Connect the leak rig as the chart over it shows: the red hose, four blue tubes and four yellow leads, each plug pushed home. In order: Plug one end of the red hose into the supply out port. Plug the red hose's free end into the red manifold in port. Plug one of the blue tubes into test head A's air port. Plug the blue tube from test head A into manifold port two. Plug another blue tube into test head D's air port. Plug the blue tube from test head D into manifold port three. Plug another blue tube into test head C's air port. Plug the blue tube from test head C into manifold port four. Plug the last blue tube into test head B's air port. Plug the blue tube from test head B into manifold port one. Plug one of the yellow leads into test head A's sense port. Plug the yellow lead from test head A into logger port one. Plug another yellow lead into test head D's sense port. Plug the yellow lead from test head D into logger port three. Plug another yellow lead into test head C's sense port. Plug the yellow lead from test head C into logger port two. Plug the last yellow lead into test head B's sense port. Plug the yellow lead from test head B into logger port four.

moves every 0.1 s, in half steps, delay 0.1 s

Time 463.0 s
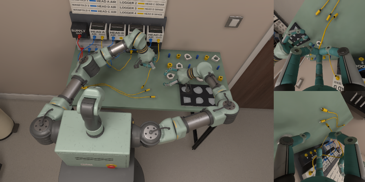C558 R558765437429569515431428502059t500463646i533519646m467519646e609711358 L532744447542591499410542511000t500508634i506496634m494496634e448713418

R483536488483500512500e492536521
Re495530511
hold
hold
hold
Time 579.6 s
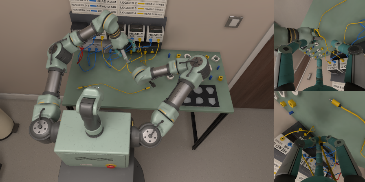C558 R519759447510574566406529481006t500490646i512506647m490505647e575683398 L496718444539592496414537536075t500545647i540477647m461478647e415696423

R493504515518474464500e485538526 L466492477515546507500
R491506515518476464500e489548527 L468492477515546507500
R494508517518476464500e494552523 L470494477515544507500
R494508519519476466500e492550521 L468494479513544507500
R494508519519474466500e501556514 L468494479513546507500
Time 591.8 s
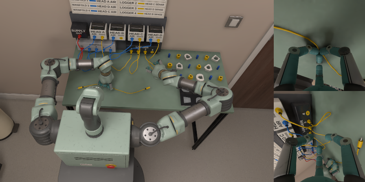C558 R536761458472558576455563436037t500473647i523513647m477513646e603704370 L465793443500600500542500591004t500509633i509495633m491495633e398725422

R505488465464522520500t500496500i504502500m496502500 Lt500495500i495503500m505503500
R503488466464522520500t500489500i509505500m490505500e498476496 Lt500499499i499501499m501501499
R501492466464524520500i509505500m491505500 Lt500496497i495503496m505503496
R501492466464524520500 Lt500494496i493504495m507504495
R500494464464524520500e500494498
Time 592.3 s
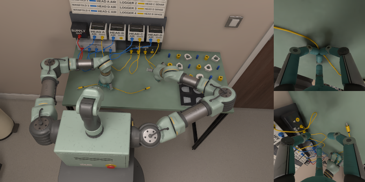C558 R538759449474575561434533432056t500463647i531518647m469518647e604699368 L465793443500600500542500591002t500508633i508495633m492495633e398725422

R500492464464524520500
R500494464464524520500
R501494466466524522500
R499494466466522522500
R501496466464522520500
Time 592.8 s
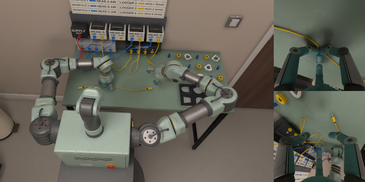C558 R538758442471585545419504441059t500462647i533519647m467519647e604697366 L465793443500600500542500591001t500507634i508495634m492495634e398725422

R501494466464522520500
R501494466464524520500
R500496464464524520500
R501494466466524520500
R501494466466524520500
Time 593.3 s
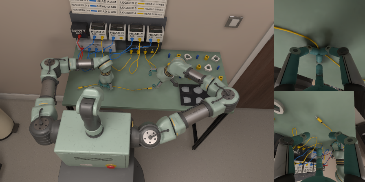C558 R539758434464589527412477459059t500462647i533519647m467519647e604696364 L465793443500600500542500591001t500507634i508495634m492495634e398725422

R501494466466524520500e504510496
R503494466464522520500e506514495
R503494466464522520500
R503494466464522520500
R501496466466524520500e505520493
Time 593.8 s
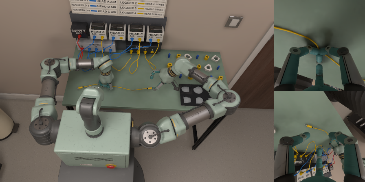C558 R539757427455589512411458481059t500462647i533519647m467519647e606698362 L465793443500600500542500591001t500507634i508495634m492495634e398725422

R501496468468522519500
R500496476477516514500
hold
hold
R498498498
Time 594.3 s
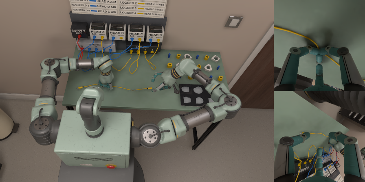C558 R539757421445584501416445503059t500462647i533519647m467519647e607701360 L465793443500600500542500591001t500507634i508495634m492495634e398725422

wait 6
L499478492500498500500
L499450488500496500500
L499418488500494500500
L497398488500492500500
L499384490500490500500
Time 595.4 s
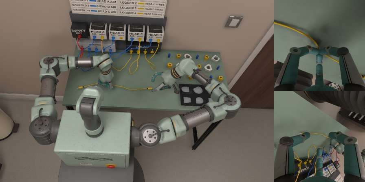C558 R539757422445584501416445503059t500462647i533519647m467519647e607701360 L465786442500600500541500591001t500507634i508495634m492495634e397721423

L499374494500486500500
L497370494498486500500
L495368494498484500500
L495366492500486500500
L497364492500484500500
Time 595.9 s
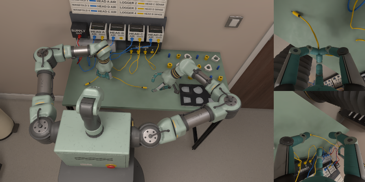C558 R540757421445584501416445503059t500462647i533519647m467519647e607701360 L465760441500600500532500595001t500507634i508495634m493495634e397703422

L499364492500486500500
L501364490500486500500
L499368486500484500500e516418476
L494376481500482500500e514426475
L489394471500482500500
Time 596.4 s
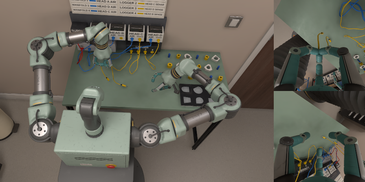C558 R540757421445584501416445503059t500462647i533519647m467519647e607701360 L465730439500600500521500598000t500507634i507495634m493495634e398684418

L484416461500480500500
L481448454500480500500
L481478454500482500500
L486508461498488500500
R494500499 L491526475498492500500
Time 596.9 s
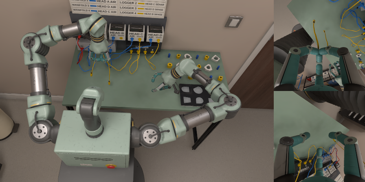C558 R539757421445584501416445503059t500462647i533519647m467519647e607701360 L462714431500600500506500600000t500507634i507495634m493495634e396674414

R470512503501504508500 L499538486
R442526508502506516500 L503542492
R421536510502508522500 L510538495
R413538511502510524500 L518530494
R412538509502510524500 L530518495
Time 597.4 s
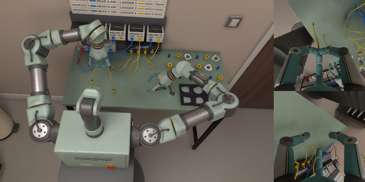C558 R532761423439579503421439505059t500462647i533519647m467519647e606703363 L462722428500600499503501600000t500507634i507495634m493495634e395680416

R415538511502510524500e483524546 L540508496
R415538511502510524500e479526548 L546502495
R419534514502510524500e481528546 L544502498
R443526510502508518500e483528534 L528502497
hold
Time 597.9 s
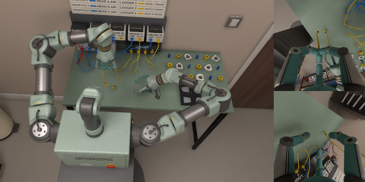C558 R513770426427567508433426510059t500462647i533519647m467519647e603709372 L471725428500600499503501600000t500507634i507495634m493495634e403681418

L502498496
hold
hold
L498498498
hold
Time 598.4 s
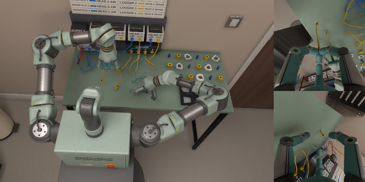C558 R509771427424564510437423511059t500462647i533519647m467519647e602710374 L473725428500600499503501600000t500507634i507495634m493495634e405681418

L496500500
hold
L496500498
hold
hold
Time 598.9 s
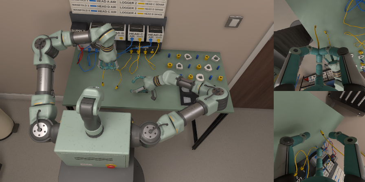C558 R509771427424564510437423511059t500462647i533519647m467519647e602710374 L473725428500600499503501600000t500507634i507495634m493495634e405681418

hold
hold
hold
hold
hold
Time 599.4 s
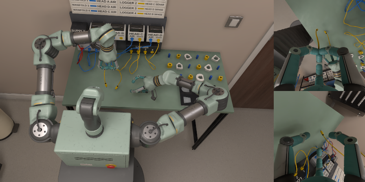C558 R509771427424564510437423511059t500462647i533519647m467519647e602710374 L473725428500600499503501600000t500507634i507495634m493495634e405682418

hold
hold
hold
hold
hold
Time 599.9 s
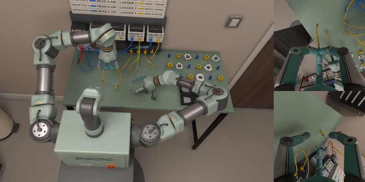C558 R509771427424564510437423511059t500462647i533519647m467519647e602710374 L473725428500600499503501600000t500507634i507495634m493495634e405682418

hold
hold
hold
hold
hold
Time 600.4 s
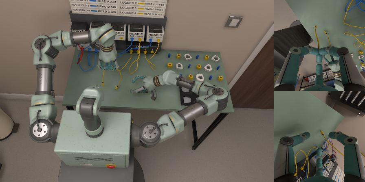C558 R509771427424564510437423511059t500462647i533519647m467519647e602710374 L473725428500600499503501600000t500507634i507495634m493495634e405682418

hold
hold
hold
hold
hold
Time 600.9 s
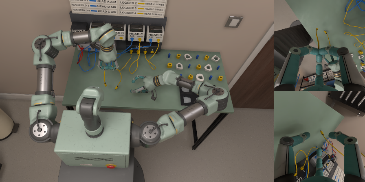C558 R509771427424564510437423511059t500462647i533519647m467519647e602710374 L473725428500600499503501600000t500507634i507495634m493495634e405682418

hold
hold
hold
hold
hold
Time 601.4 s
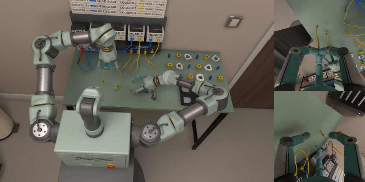C558 R509771427424564510437423511059t500462647i533519647m467519647e602710374 L473725428500600499503501600000t500507634i507495634m493495634e405682418

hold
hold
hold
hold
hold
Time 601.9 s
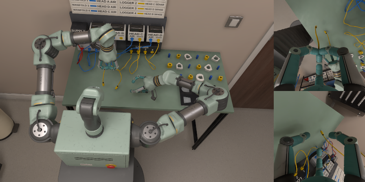C558 R509771427424564510437423511059t500462647i533519647m467519647e602710374 L473725428500600499503501600000t500507634i507495634m493495634e405682418

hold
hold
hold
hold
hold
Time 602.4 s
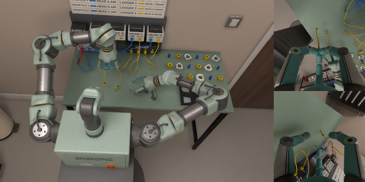C558 R509771427424564510437423511059t500462647i533519647m467519647e602710374 L473725428500600499503501600000t500507634i507495634m493495634e405682418

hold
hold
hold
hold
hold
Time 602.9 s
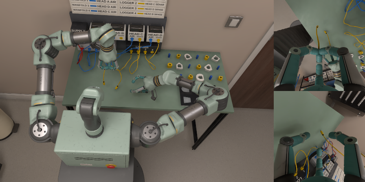C558 R509771427424564510437423511059t500462647i533519647m467519647e602710374 L473725428500600499503501600000t500507634i507495634m493495634e405682418

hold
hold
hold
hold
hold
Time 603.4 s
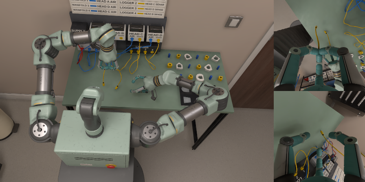C558 R509771427424564510437423511059t500462647i533519647m467519647e602710374 L473725428500600499503501600000t500507634i507495634m493495634e405682418

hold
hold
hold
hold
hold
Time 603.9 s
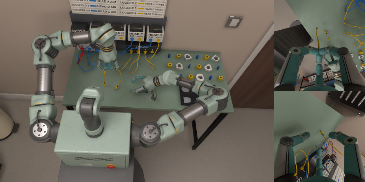C558 R509771427424564510437423511059t500462647i533519647m467519647e602710374 L473725428500600499503501600000t500507634i507495634m493495634e405682418

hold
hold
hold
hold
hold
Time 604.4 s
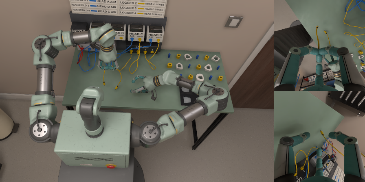C558 R509771427424564510437423511059t500462647i533519647m467519647e602710374 L473725428500600499503501600000t500507634i507495634m493495634e405682418

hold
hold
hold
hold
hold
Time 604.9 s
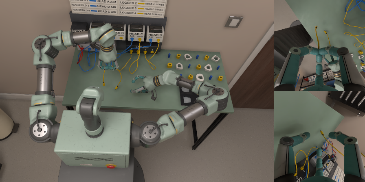C558 R509771427424564510437423511059t500462647i533519647m467519647e602710374 L473725428500600499503501600000t500507634i507495634m493495634e405682418

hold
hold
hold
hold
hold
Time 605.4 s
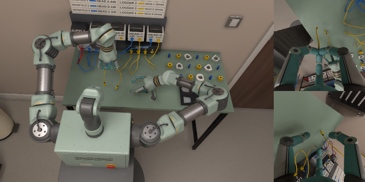C558 R509771427424564510437423511059t500462647i533519647m467519647e602710374 L473725428500600499503501600000t500507634i507495634m493495634e405682418

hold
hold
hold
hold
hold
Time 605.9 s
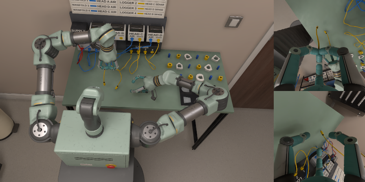C558 R509771427424564510437423511059t500462647i533519647m467519647e602710374 L473725428500600499503501600000t500507634i507495634m493495634e405682418

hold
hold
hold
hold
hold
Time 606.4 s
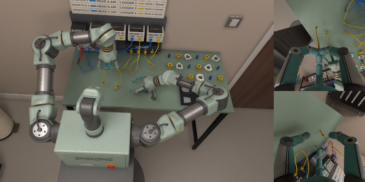C558 R509771427424564510437423511059t500462647i533519647m467519647e602710374 L473725428500600499503501600000t500507634i507495634m493495634e405682418

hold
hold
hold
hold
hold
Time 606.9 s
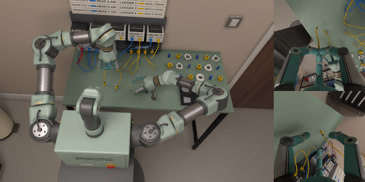C558 R509771427424564510437423511059t500462647i533519647m467519647e602710374 L473725428500600499503501600000t500507634i507495634m493495634e405682418

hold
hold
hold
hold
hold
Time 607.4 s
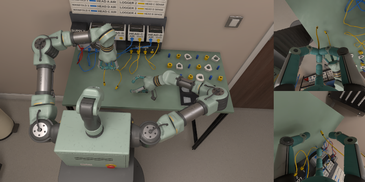C558 R509771427424564510437423511059t500462647i533519647m467519647e602710374 L473725428500600499503501600000t500507634i507495634m493495634e405682418

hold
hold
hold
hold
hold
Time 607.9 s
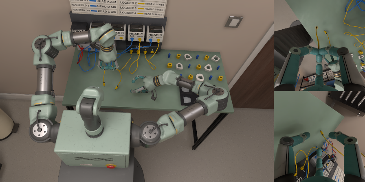C558 R509771427424564510437423511059t500462647i533519647m467519647e602710374 L473725428500600499503501600000t500507634i507495634m493495634e405682418

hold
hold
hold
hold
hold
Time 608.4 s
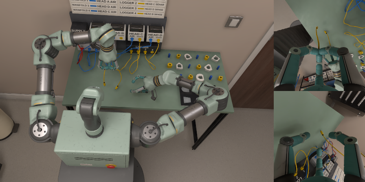C558 R509771427424564510437423511059t500462647i533519647m467519647e602710374 L473725428500600499503501600000t500507634i507495634m493495634e405682418

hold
R465516516493488491500t500504500i497498500m503499500
R433534535486478483500t500505500i496498500m504498500
R408544549482472478500t500505500i496498500m504498500
R405544550482474478500t500505500i496498500m504498500
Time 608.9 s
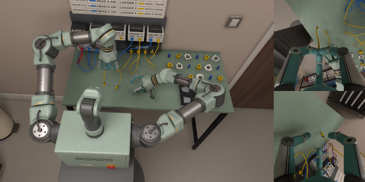C558 R505774429426567504433426509054t500466647i531518647m469518647e597710382 L473725428500600500503500600000t500507634i507495634m493495634e405682418

R409538537484478482500t500504500i496498500m504498500
R416530525489484487500t500502499
R427522511495490492500t500506498i493496498m507496498
R436516502t500502500i498499500m502499500
R456508498t500505499i494497498m506497498
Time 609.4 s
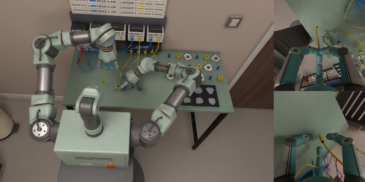C558 R486783437436575484423436506041t500472646i525514646m475514646e575711404 L473725428500600499503501600000t500507634i507495634m493495634e405681418

Rt500498501i502501501m498501501
Rt500497501
R498498498t500502501i499499501m501499501 L498498498
hold
Rt500505500i496498500m504498500
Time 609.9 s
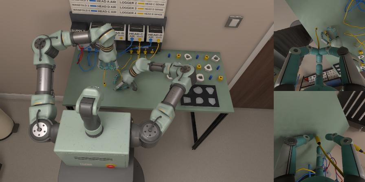C558 R481784437436575484423436505038t500473647i524514646m476514646e571712407 L473725428500600499503501600000t500507634i507495634m493495634e405681418

Rt500505500i496498500m504498500
Rt500505500i496498500m504498500
Rt500505500i496498500m504498500
Rt500505500i496497500m504497500
Rt500505500i496497500m504497500
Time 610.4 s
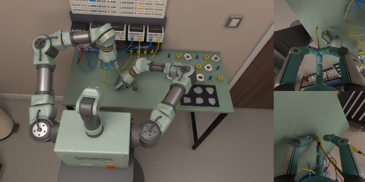C558 R481784437436575485423436505025t500481647i518511646m482511646e571712407 L473725428500600499503501600000t500507634i507495634m493495634e405681418

Rt500505500i496497500m504497500
Rt500505500i496498500m504498500
Rt500505500i496498500m504498500
Rt500505500i496498500m504498500
Rt500501499i499499499m501499499
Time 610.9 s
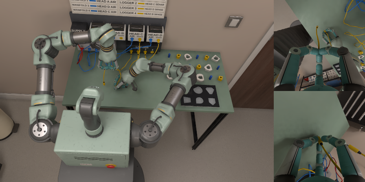C558 R481784437436575485423436505011t500489647i512507647m487507647e571712407 L473725428500600499503501600000t500507634i507495634m493495634e405681418

Rt500504497i493496496m507496496
Rt500508495i488494493m512494493
Rt500511494i486492492m514493492
Rt500510495i487493492
hold
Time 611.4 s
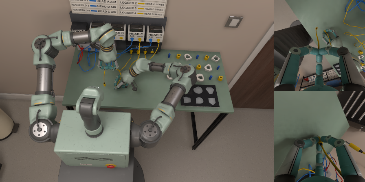C558 R481784437436575485423436505007t500491646i511506646m489506646e571712407 L473725428500600499503501600000t500507634i507495634m493495634e405681418

hold
hold
hold
hold
hold
